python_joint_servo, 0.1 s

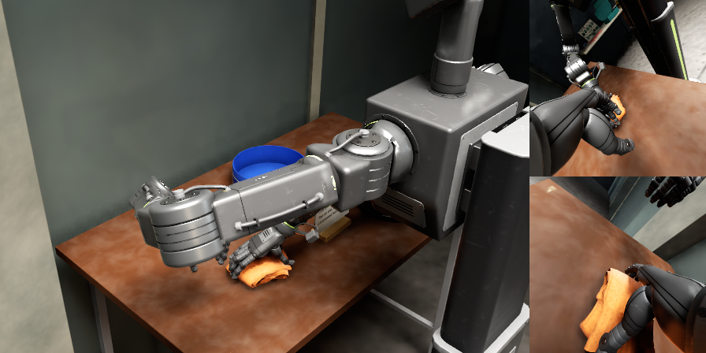R joints 40 10 -86 95 27 -54 24, 355 147 9, 0 0 -100, 43 90 0, 81, tips 13 -31 89, 18 110 90, 3 110 91, -11 111 88, -26 105 70. L joints 92 82 -117 110 122 -63 -94, 347 317 139, 0 0 -100, 28 96 0, 44, tips 13 -11 105, 17 -67 105, 3 -68 105, -11 -68 102, -24 -70 92. Torso joints 788. Base. Camera -434 938 952, 60 -60 -52, -70 -71 1
right.servo_j([0.700, 0.172, -1.495, 1.651, 0.465, -0.942, 0.411])
right.gripper.move(0.081)
right.move_thumb(0.013, -0.031, 0.089)
right.move_index(0.018, 0.110, 0.090)
right.move_middle(0.003, 0.110, 0.091)
right.move_ring(-0.011, 0.111, 0.088)
right.move_little(-0.026, 0.105, 0.070)
left.servo_j([1.605, 1.432, -2.039, 1.918, 2.129, -1.107, -1.646])
left.gripper.move(0.044)
left.move_thumb(0.013, -0.011, 0.105)
left.move_index(0.017, -0.067, 0.105)
left.move_middle(0.003, -0.068, 0.105)
left.move_ring(-0.011, -0.068, 0.102)
left.move_little(-0.024, -0.070, 0.092)
torso.move(0.788)
base.move(0.000, 0.000, 0.000)

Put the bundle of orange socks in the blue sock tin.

right.servo_j([0.704, 0.170, -1.493, 1.651, 0.469, -0.946, 0.410])
right.move_thumb(0.013, -0.020, 0.098)
right.move_index(0.018, 0.097, 0.100)
right.move_middle(0.003, 0.098, 0.101)
right.move_ring(-0.011, 0.099, 0.097)
right.move_little(-0.023, 0.096, 0.079)
left.gripper.move(0.045)
left.move_index(0.018, -0.068, 0.105)
left.move_ring(-0.010, -0.067, 0.102)
